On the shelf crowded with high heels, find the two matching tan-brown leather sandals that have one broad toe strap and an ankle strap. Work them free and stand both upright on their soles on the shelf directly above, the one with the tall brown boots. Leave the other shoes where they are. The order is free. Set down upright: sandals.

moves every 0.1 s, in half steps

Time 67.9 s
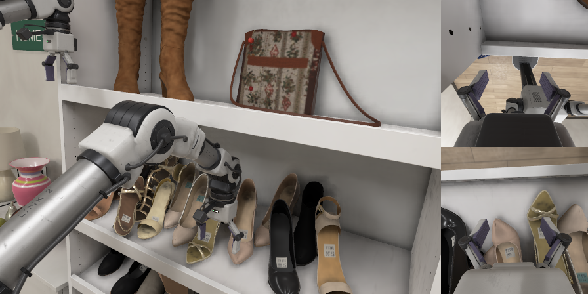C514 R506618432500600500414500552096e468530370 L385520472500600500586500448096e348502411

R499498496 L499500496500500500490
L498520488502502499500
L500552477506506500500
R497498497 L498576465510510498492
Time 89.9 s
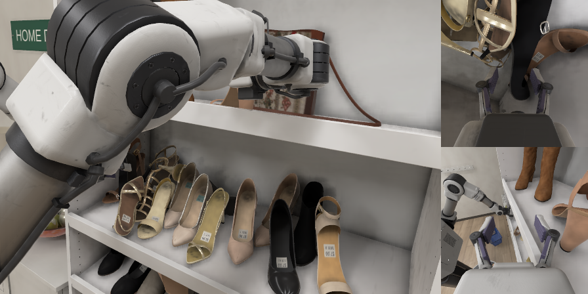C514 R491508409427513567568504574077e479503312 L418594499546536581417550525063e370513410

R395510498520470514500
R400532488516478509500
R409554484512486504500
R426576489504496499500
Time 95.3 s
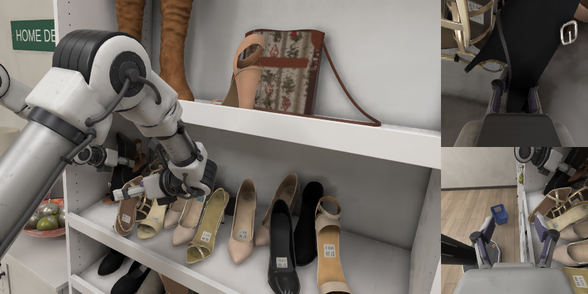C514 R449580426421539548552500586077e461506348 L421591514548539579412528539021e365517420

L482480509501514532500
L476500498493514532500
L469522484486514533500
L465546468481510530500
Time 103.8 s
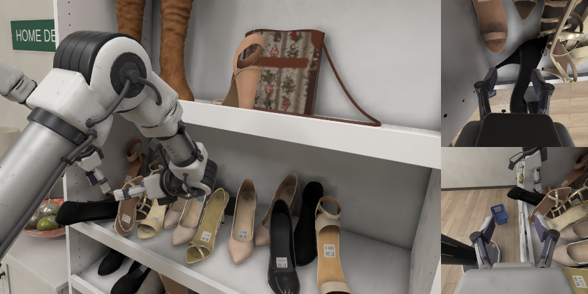C514 R449580427421539547552500586077e461506349 L405604491523591534577504436067e358509415

L519468551534492477485
L520470548534492477500
L520474548534492477495
L520478548534492477500
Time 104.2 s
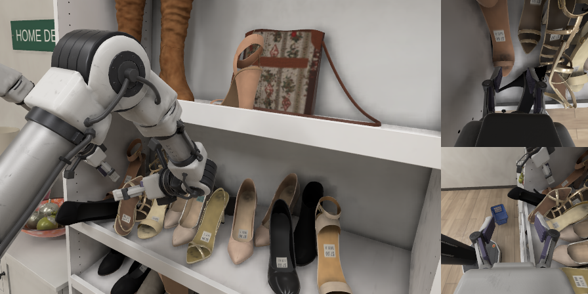C514 R449580426421539548552500586077e461506349 L410598501534576555581505442046e357509416

L519478546534492477496
L518478543535492479500
L518476538535492479495
L516474537534492477500
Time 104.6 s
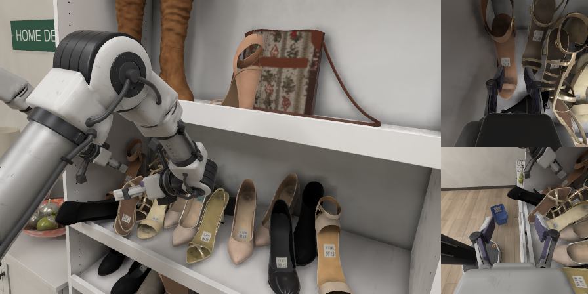C514 R449580426421539548552500586077e461506349 L414593511541555573585505448037e360512419

L516474532534494477500
L514476531534494477500
L514476531534494477500
L513474529534494477500
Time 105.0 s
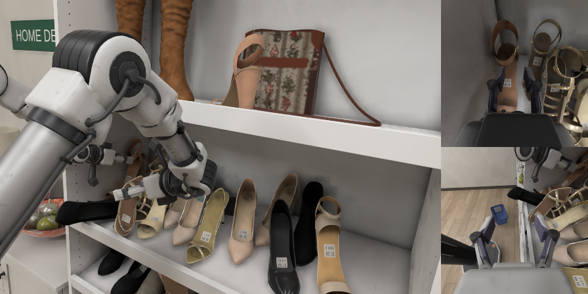C514 R449580426421539548552500586077e461506349 L417587519544529585588503453037e363518422

L512474527534494477503
L509474524534494477503
L506476521533494479494
L502484512520496486500
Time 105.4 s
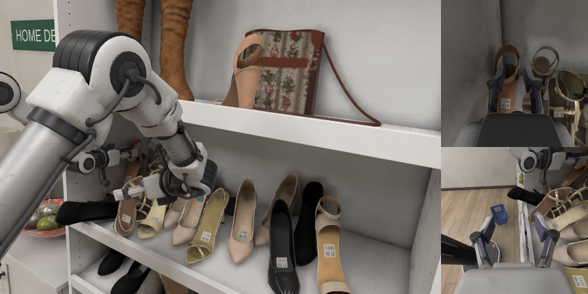C514 R449580426421539548552500586077e461506349 L419582524543502590590499457034e366525427

hold
hold
L499500496502500499500
hold
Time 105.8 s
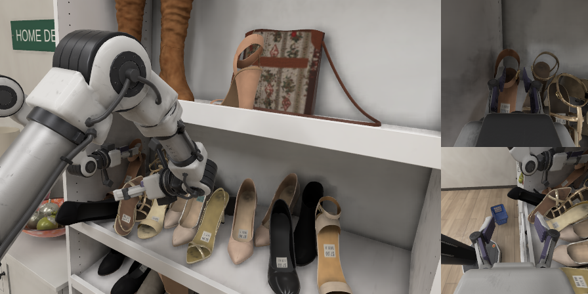C514 R449580426421539548552500586077e461506348 L420581525542497591591498458034e367526428

hold
hold
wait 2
L497498499
hold
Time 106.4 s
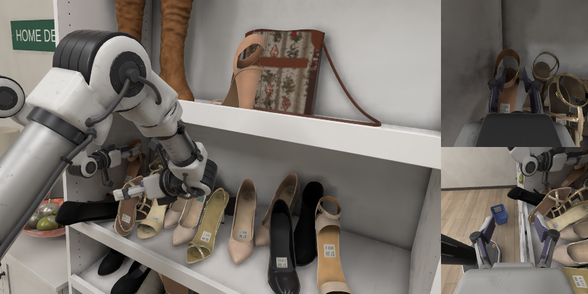C514 R449580426421539548552500586077e461506349 L420582525542497591591498458034e367527428

hold
hold
L507498512
L517498528500502500500
L519500535
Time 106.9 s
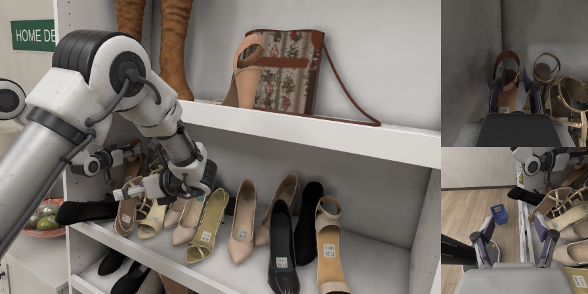C514 R449580426421539548552500586077e461506349 L422582528543497590590498457034e367529430

L519502535501502502500
L519502535501504502500
L516502532
L509500518
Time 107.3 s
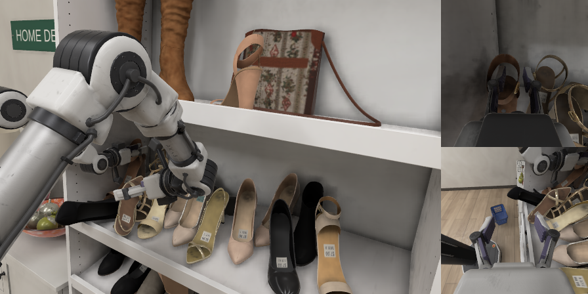C514 R449580426421539548552500586077e461506348 L426582536544497590590499456034e368535434

hold
hold
L499498496500500500466
hold
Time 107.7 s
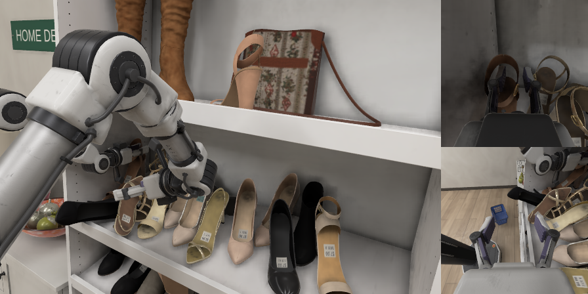C514 R449580426421539548552500586077e461506348 L426582537544497590590499456034e368536435

hold
hold
hold
hold
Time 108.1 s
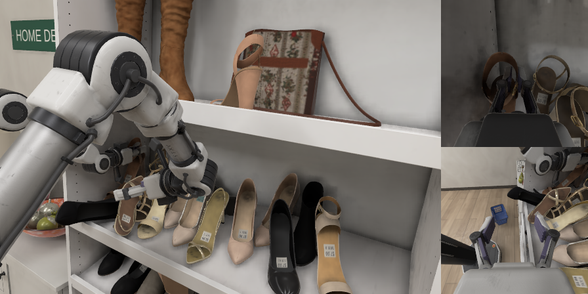C514 R449580426421539548552500586077e461506348 L427583537544498590590499456009e368536434

hold
hold
hold
L500480494493500505500
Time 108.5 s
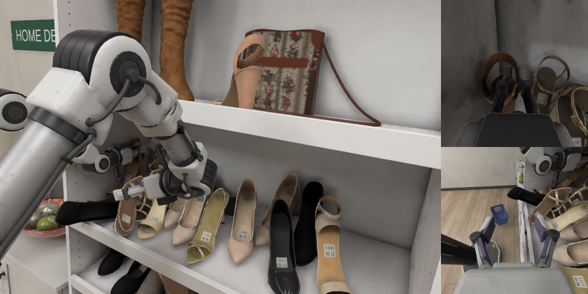C514 R449580426421539548552500586077e461506348 L426583537544498590590499456009e368536435

L502462487484500510500
L499452475479500512500
L492456460478500515500
L485462448480500514500
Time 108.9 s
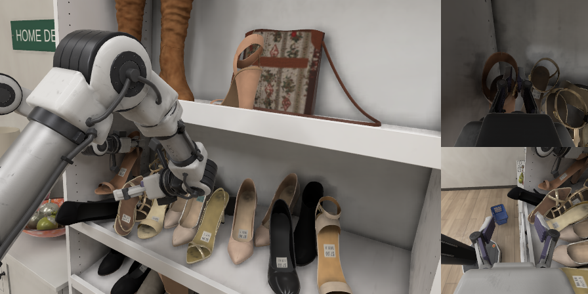C514 R449580426421539547552500586077e461506348 L426574532544515589590500456009e366525428

L479468437479500512500
L473476431481500511500
L470482430486500509500
L478490453491500505500
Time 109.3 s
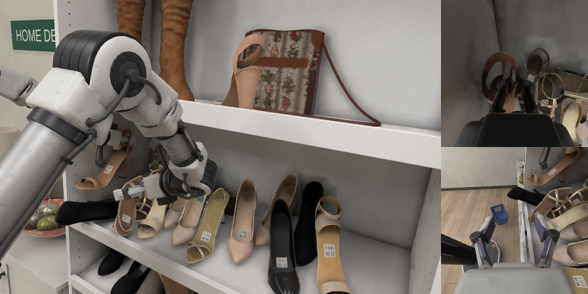C514 R449580426421539547552500586077e461506349 L421570518542529586590501456009e363512415

L491496480
hold
hold
hold
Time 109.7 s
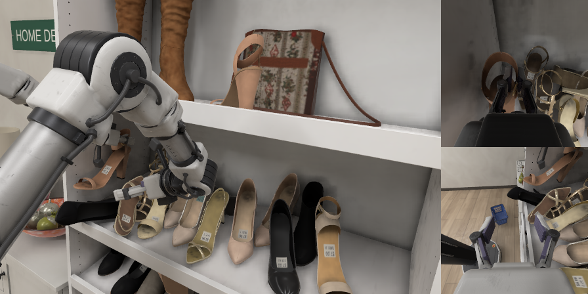C514 R449580427421539547552500586077e461506349 L420571518542530586590501456009e362510414

hold
hold
L497494492
hold
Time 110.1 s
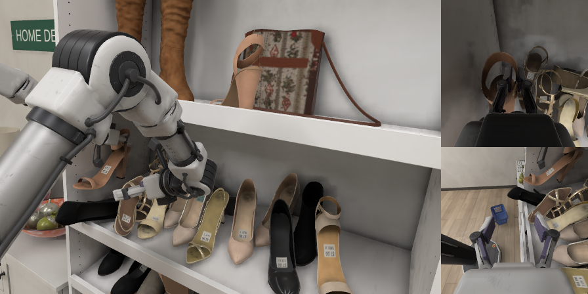C514 R449580426421539548552500586077e461506348 L420570517542530586590501456009e362510413

hold
hold
L508478476513510500500
L519458453527520499500
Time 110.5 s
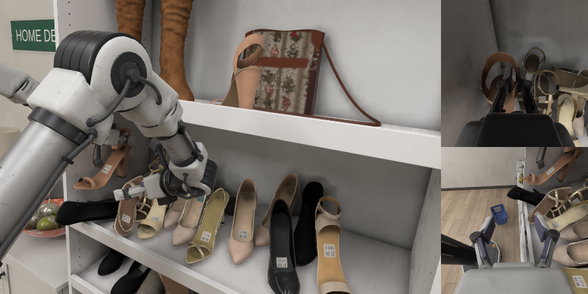C514 R449580427421539547552500586077e461506349 L422568515546524586588504452009e362510412

L522448439531526497500
L522452439530530495500
L517458443528532494500
L514466446526532495500
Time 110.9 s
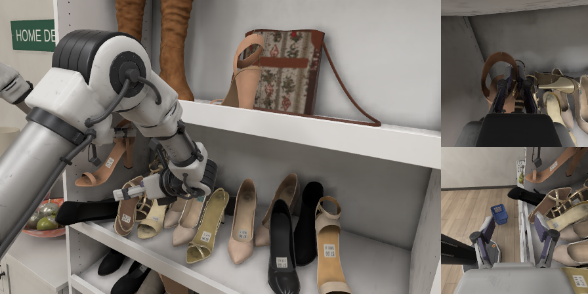C514 R449580426421539548552500586077e461506349 L426559502563505578577513437009e361506407

L510472447525534497500
L509476448523534498500
L508482446520536497500
L507490442518538498500
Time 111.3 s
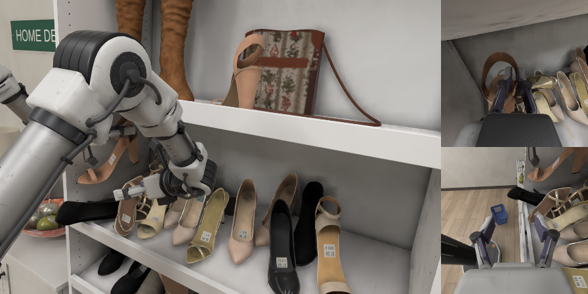C514 R449580426421539547552500586077e461506349 L429555491579493560560521423008e357504408

L505494438517540500500
L504496437514540503500
L502496431510540503500
L502498423504542505500
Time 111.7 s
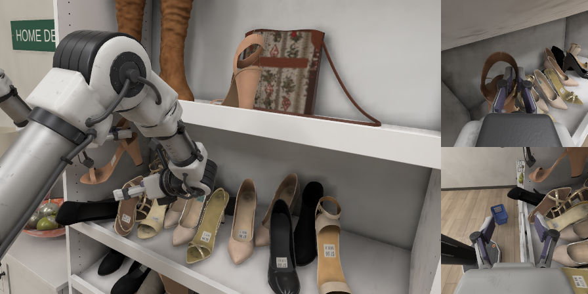C514 R449580426421539548552500586077e461506349 L430555478593491536537528411008e351503411

L501498416500542506500
L503500416498542507500
L505500415495542508500
L508500416493540509500
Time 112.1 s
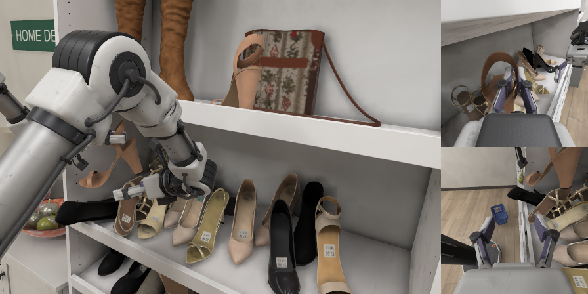C514 R449580426421539548552500586077e461506349 L431555461600497508509526404008e348501409

L506496417491540510500
L502492418491538512500
L503492420490538514500
L503496422488536515500
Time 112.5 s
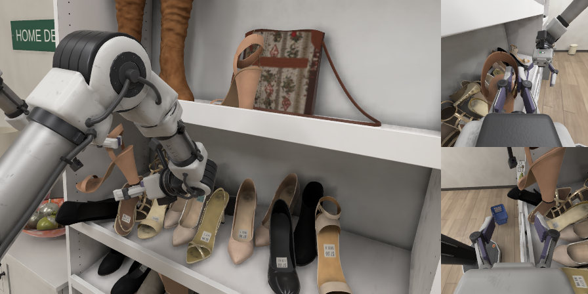C514 R449580426421539547552500586077e461506349 L432554444598505482481517403008e349499404

L503508427489536517500
L503522433488534519500
L505534438488534519500
L505536445488530519500
